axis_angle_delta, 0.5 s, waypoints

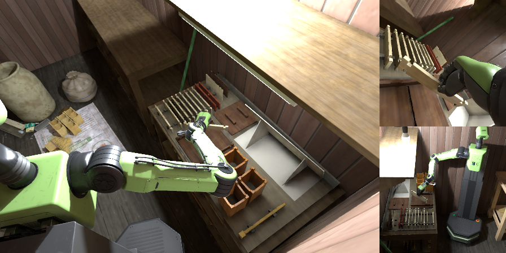R 447 -516 136, 23 -28 -93, 88 -35 33, 5, tips 15 37 124, 23 57 126, 7 58 125, -10 38 59. Base. Camera -239 -377 1054, 60 -5 -80, -18 -98 -8

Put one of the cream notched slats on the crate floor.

position: -0.7 -5.0 -0.6; rotation: 0.11 0.09 -0.99 33.8; gripper: 0.0; thumb: 0.1 0.8 -0.2; index: -0.1 -0.4 -0.1; middle: 0.0 -0.3 -0.1; ring: 0.0 0.0 0.0
base: 0.0 0.0 0.0
